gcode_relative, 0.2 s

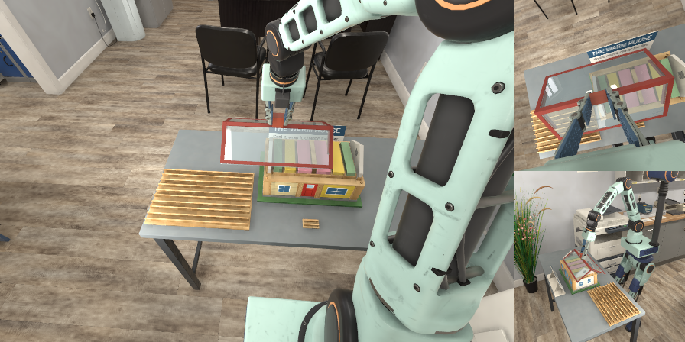R 562 121 273, 34 1 -94, 1 -100 0, 31. Base. Camera -4 141 729, 63 5 -78, 7 -100 0

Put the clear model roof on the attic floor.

G91 G1 X-1.0 Y-36.5 Z-4.2 A0.0 B0.0 C0.0 S18.0
